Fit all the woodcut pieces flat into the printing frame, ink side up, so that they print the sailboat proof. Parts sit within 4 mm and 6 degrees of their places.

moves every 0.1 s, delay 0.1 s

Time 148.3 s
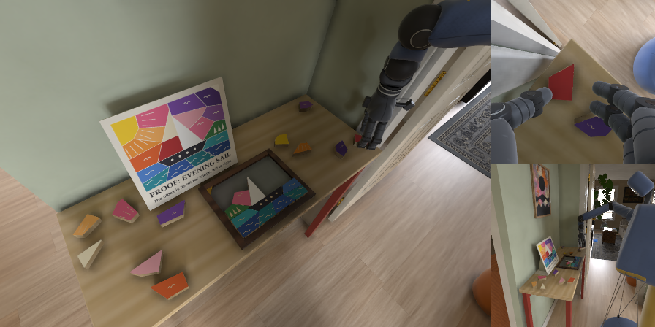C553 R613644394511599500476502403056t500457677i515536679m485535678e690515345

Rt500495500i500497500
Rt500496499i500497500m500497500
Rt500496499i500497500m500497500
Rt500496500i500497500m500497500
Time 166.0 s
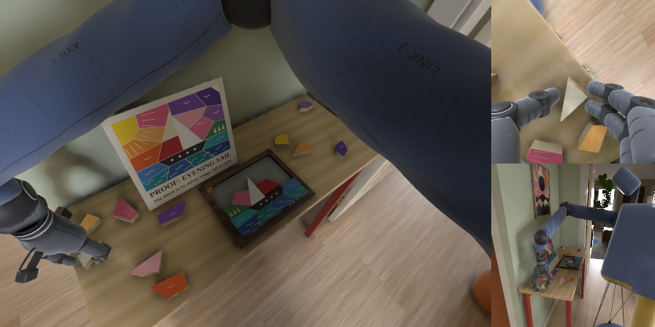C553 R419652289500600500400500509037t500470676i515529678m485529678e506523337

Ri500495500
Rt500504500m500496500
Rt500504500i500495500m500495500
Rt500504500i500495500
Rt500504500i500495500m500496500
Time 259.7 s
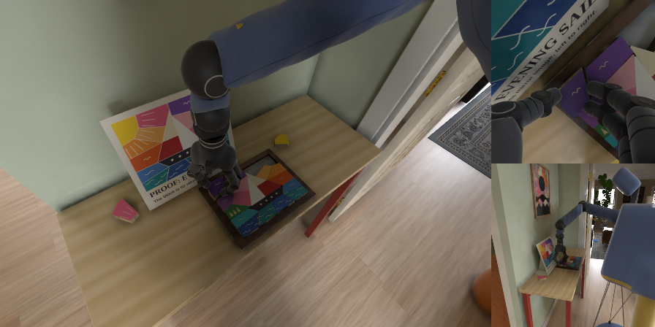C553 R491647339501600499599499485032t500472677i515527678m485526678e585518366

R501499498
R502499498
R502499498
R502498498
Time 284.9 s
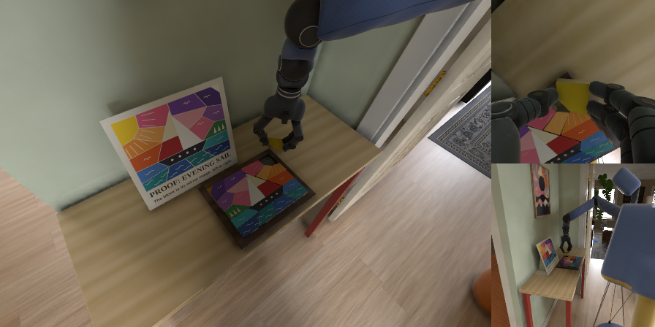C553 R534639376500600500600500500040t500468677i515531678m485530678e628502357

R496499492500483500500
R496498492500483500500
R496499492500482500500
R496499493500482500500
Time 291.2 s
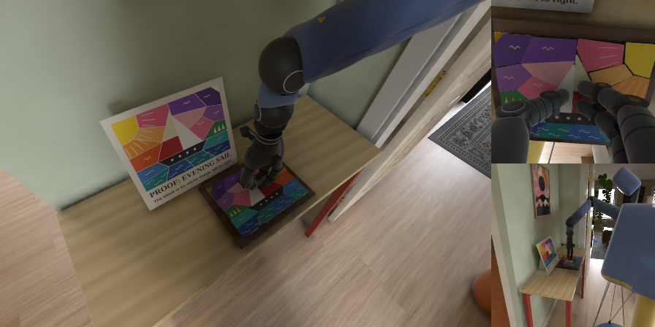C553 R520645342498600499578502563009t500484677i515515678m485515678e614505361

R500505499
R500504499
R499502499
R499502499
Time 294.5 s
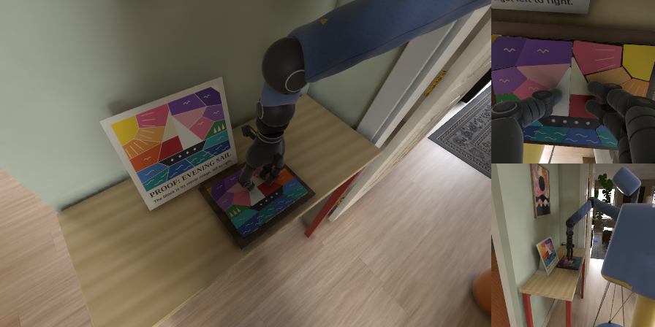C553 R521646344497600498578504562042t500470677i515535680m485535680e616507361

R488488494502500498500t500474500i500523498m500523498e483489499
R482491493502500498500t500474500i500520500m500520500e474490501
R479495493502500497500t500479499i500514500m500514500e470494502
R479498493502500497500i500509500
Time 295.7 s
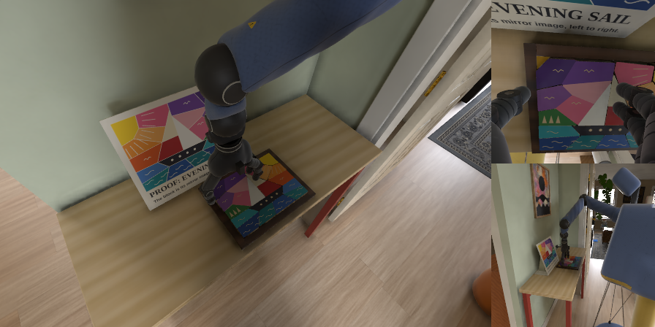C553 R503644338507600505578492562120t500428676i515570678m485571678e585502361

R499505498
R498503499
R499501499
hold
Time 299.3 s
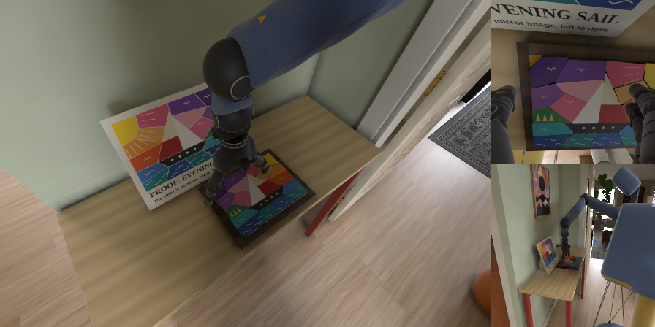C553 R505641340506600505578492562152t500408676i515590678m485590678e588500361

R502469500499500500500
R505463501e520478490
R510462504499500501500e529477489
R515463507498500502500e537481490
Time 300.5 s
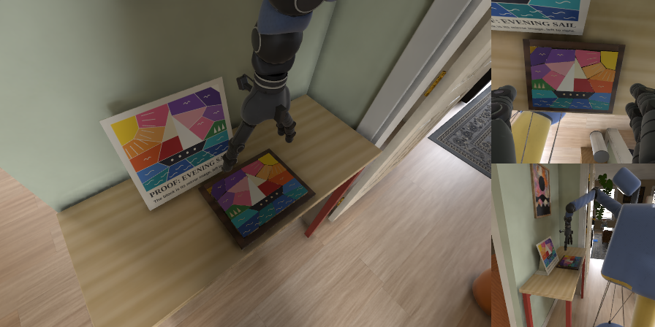C553 R517611345500600500579500562152t500408677i515591678m485590678e617483351

hold
hold
hold
hold
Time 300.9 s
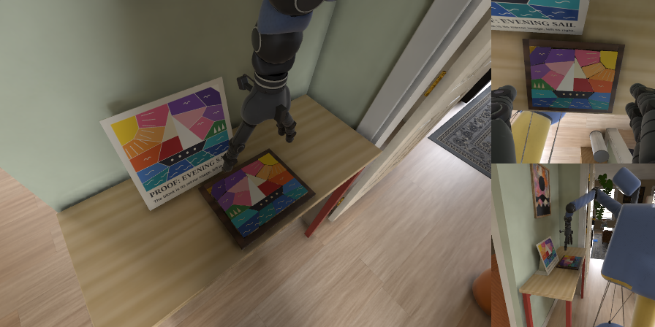C553 R518611345501600500579500561152t500408677i515591678m485590678e617483351

hold
hold
hold
hold
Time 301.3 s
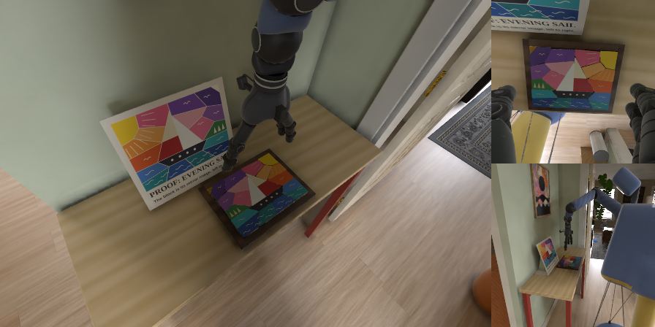C553 R518611345501600500579500561152t500408677i515591678m485590678e617483351

done
